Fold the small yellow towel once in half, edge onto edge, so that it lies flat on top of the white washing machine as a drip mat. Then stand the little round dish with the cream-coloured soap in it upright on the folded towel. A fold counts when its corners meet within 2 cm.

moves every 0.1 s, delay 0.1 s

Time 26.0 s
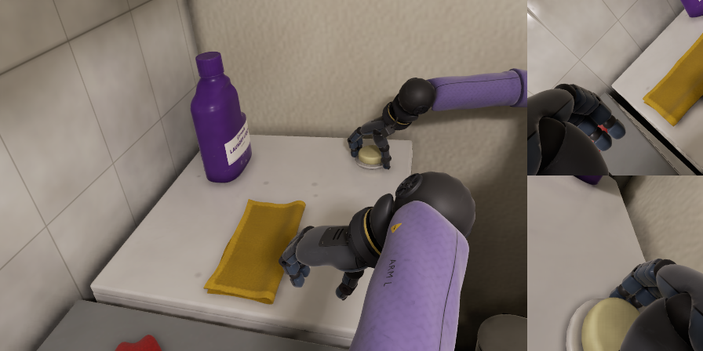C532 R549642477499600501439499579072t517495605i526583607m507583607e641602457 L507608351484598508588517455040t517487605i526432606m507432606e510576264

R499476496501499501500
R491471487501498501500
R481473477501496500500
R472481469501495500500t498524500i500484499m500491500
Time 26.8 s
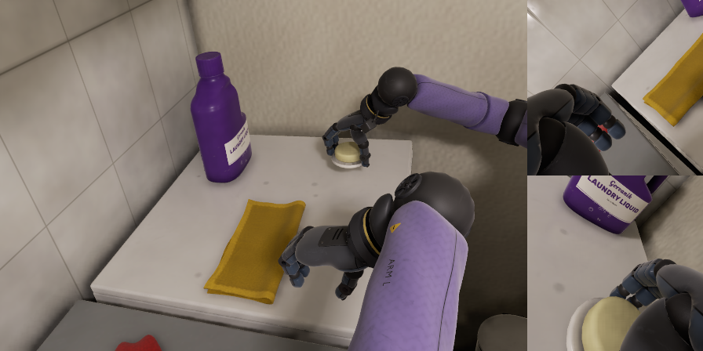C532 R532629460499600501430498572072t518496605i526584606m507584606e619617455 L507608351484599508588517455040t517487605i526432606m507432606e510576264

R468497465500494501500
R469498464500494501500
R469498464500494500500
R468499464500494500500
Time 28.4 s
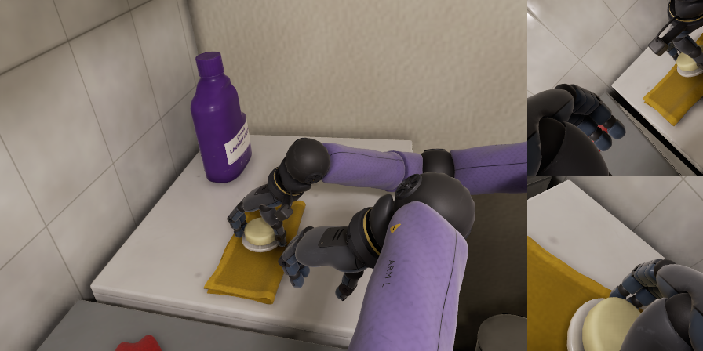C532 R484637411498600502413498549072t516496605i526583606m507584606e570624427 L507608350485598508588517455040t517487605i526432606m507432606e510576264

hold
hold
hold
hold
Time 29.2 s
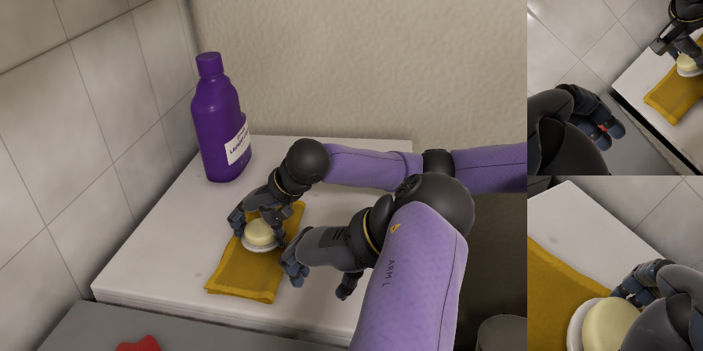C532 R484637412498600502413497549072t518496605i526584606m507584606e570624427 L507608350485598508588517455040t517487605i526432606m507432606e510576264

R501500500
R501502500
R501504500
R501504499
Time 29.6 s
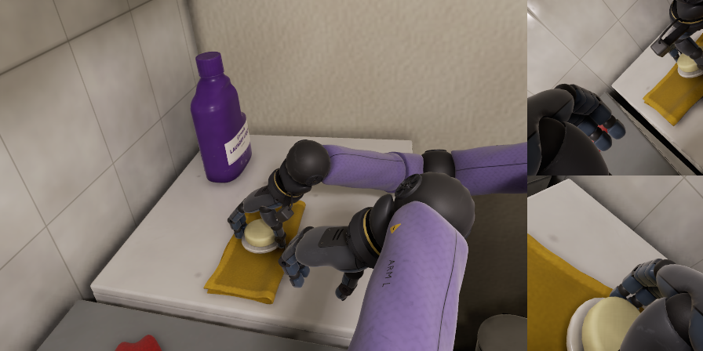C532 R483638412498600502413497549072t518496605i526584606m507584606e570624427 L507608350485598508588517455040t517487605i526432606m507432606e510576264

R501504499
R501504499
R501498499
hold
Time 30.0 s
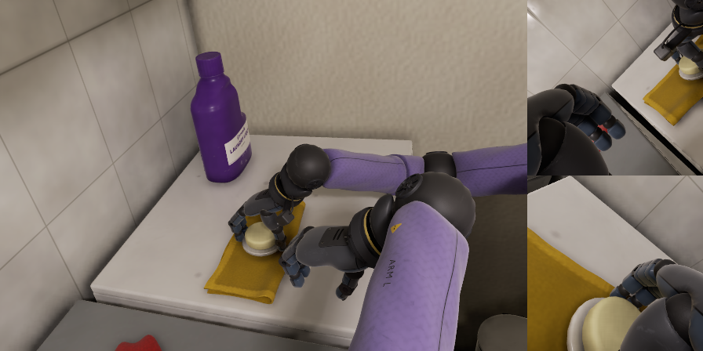C532 R484640412498600502413497549072t518496605i526584606m507584606e571625427 L507608350484598508588517455040t517487605i526432606m507432606e510576264

R501498499
hold
hold
hold
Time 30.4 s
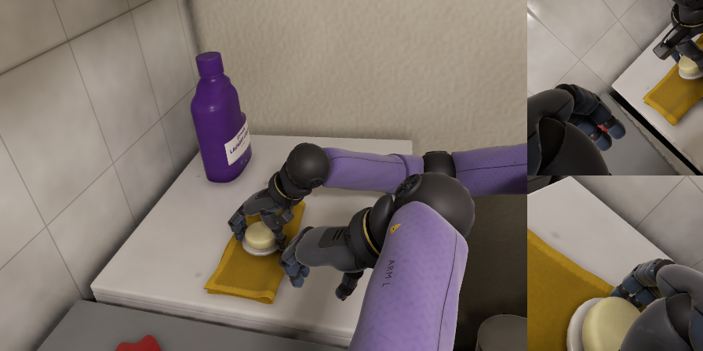C532 R484639412498600502413497549072t518496605i526584606m507584606e570625427 L507608350485599508588517455040t517487605i526432606m507432606e510576264

Rt500524501
Rt500517501i500489500m500495500
Rt499503501i500501501m500503500
Rt499493498i500509499m500509499
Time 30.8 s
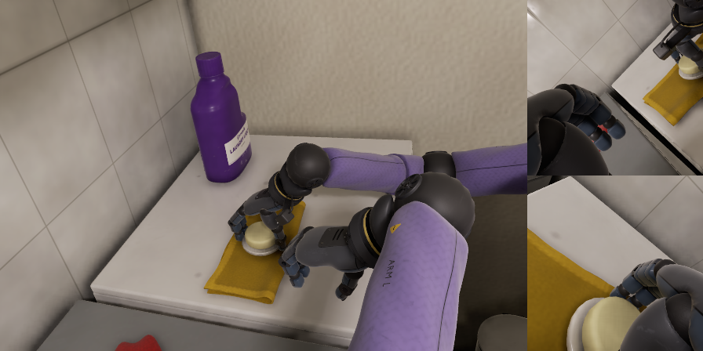C532 R484639412498600502413497549073t518496605i526584606m507584606e570625427 L507608350485598508588517455040t517487605i526432606m507432606e510576264

Rt499490498i500510499m500510499
Rt499490497m500510499
Rt500492497m500504499
Rt500494498i500501500
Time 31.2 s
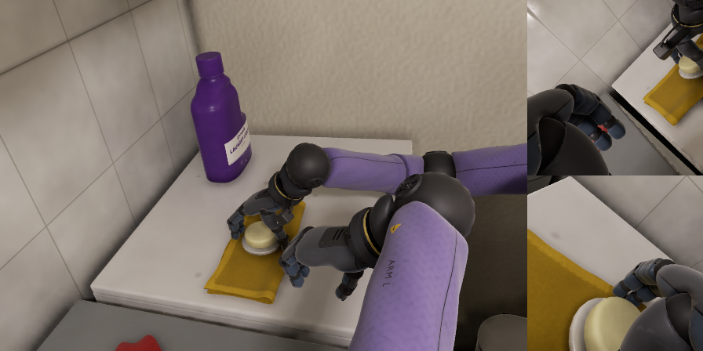C532 R484639412498600502413497549083t517487603i526594606m507594606e570625427 L507608350485598508588517455040t517487605i526432606m507432606e510576264

Rt500499500
Rt500501501
Rt500503501
hold
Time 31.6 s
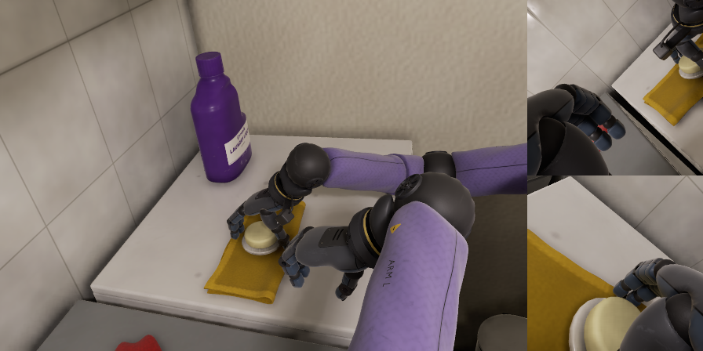C532 R484639412498600502413497549083t517485603i526594605m507594605e570625427 L507608350485598508588517455040t517487605i526432606m507432606e510576264

R501499500
hold
hold
R501489499
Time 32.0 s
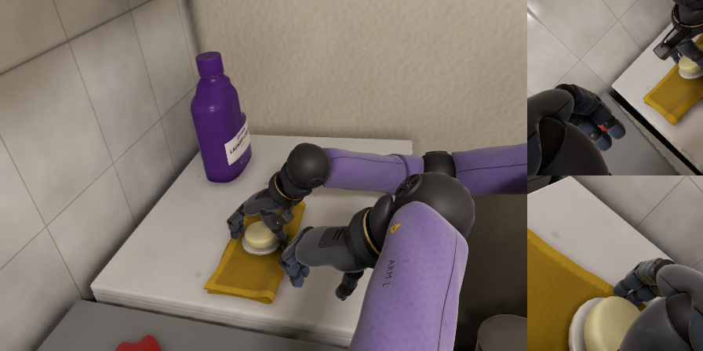C532 R484640412498600502413497549083t517487603i526594605m507594605e570625427 L507608350485598508588517455040t517487605i526432606m507432606e510576264

R501478499
R501468499
R502463499
R505462499
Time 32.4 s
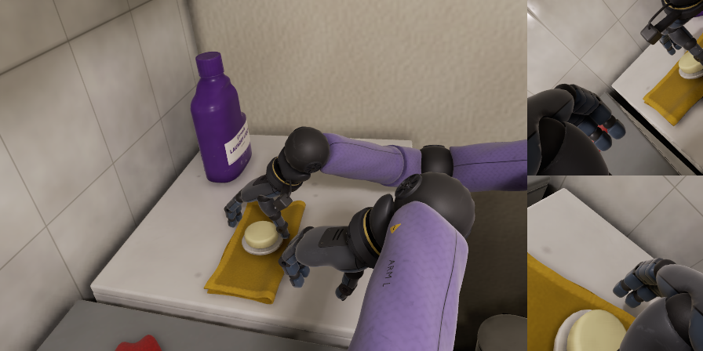C532 R484630412498600502413497549083t517487603i526594605m507594605e568621427 L507608350485598508588517455040t517487605i526432606m507432606e510576264

R509464498
R518468496
R526472494
R529478494
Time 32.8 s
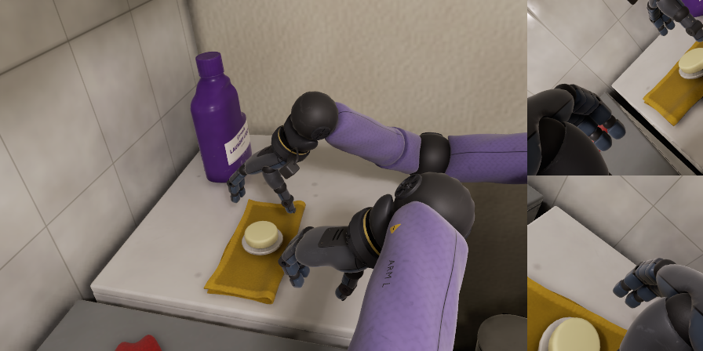C532 R489616411498600502413497549083t517487603i526594605m507594605e566615428 L507608350485598508588517455040t517487605i526432606m507432606e510576264

R527481494e506491511
R522486495e507486513
R517489496e506487512
R510494498e503493506
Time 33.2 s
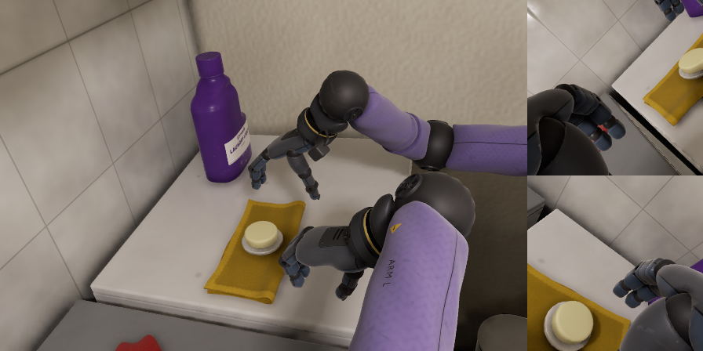C532 R499609408498600502413497549083t517487603i526594605m507594605e569611432 L507608350484598508588517455040t517487605i526432606m507432606e510576264

Re500498501
R501498499
hold
hold
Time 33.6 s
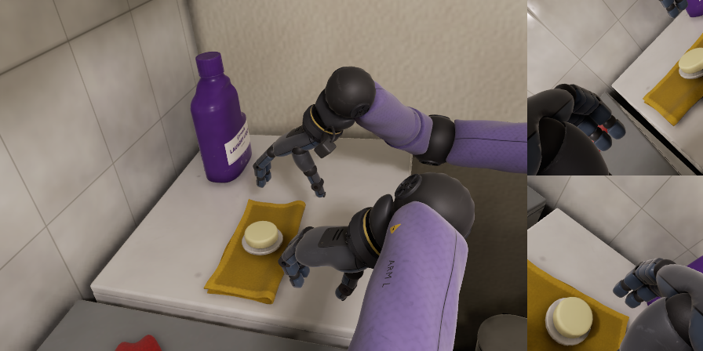C532 R501608408498600502413497549083t517487603i526594605m507594605e570610434 L507608350485599508588517455040t517487605i526432606m507432606e510576264

hold
hold
R501499499
hold
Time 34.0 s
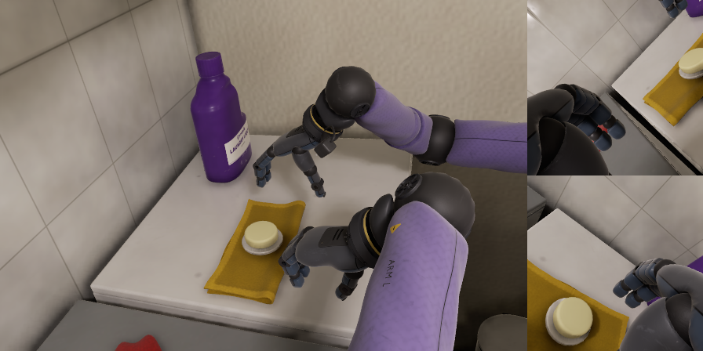C532 R501608408498600502413497549083t517487603i526594605m507594605e570610434 L507608350485598508588517455040t517487605i526432606m507432606e510576264

hold
hold
hold
hold
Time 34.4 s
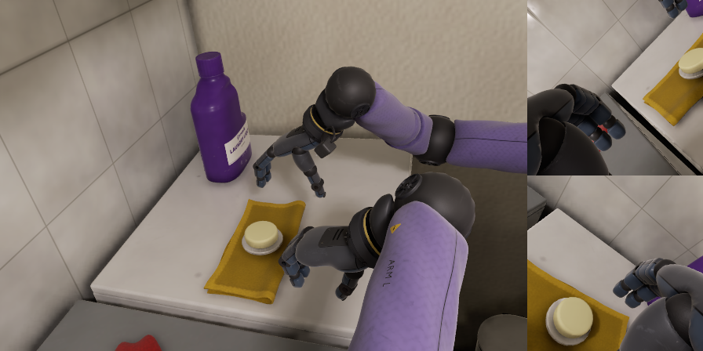C532 R501608408498600502413497549083t517487603i526594605m507594605e570610434 L507608350485598508588517455040t517487605i526432606m507432606e510576264

hold
hold
hold
hold
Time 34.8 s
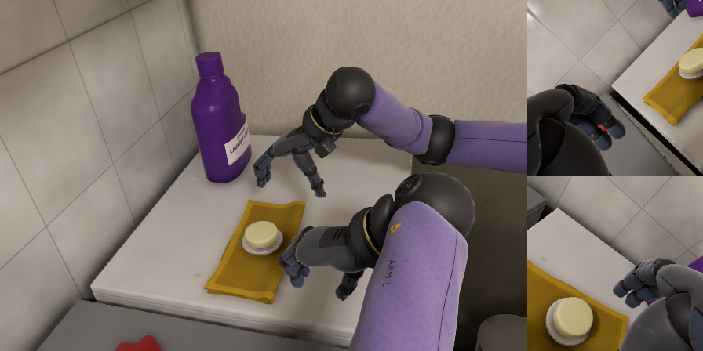C532 R501608408498600502413497549083t517487603i526594605m507594605e570610434 L507608350485598508588517455040t517487605i526432606m507432606e510576264

hold
hold
hold
hold
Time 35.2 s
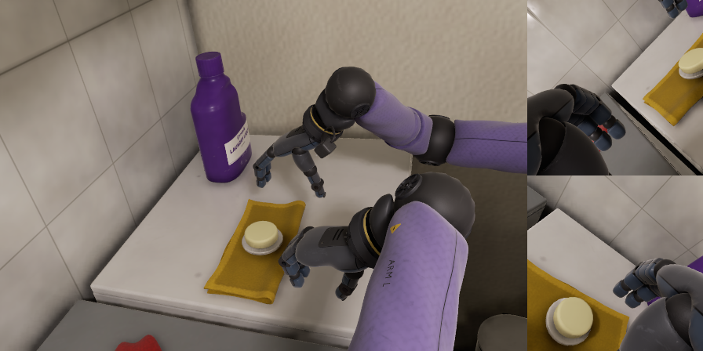C532 R501608408498600502413497549083t517487603i526594605m507594605e570610434 L507608350485598508588517455040t517487605i526432606m507432606e510576264

done
